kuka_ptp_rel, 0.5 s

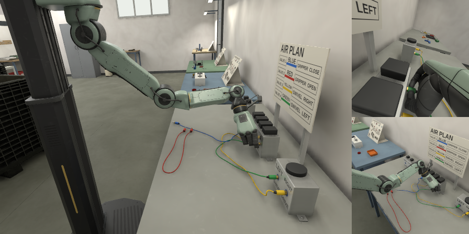R joints 11 40 55 -41 -88 113, 731 -274 847, 31 -17 -94, -47 -88 0, 1, tips 20 40 129, 25 66 131, 8 54 76, -14 52 68. Torso joints 638. Base. Camera 199 -975 1343, 21 90 -38, 97 -25 -5

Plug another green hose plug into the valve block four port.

PTP_REL {A1 0.04, A2 0.09, A3 -0.22, A4 0.02, A5 0.33, A6 -0.29}
GRIP(5.7)
SET_thumb({thumb_x -0.9, thumb_y -12.5, thumb_z 2.8})
SET_index({index_x -2.0, index_y 11.6, index_z 3.5})
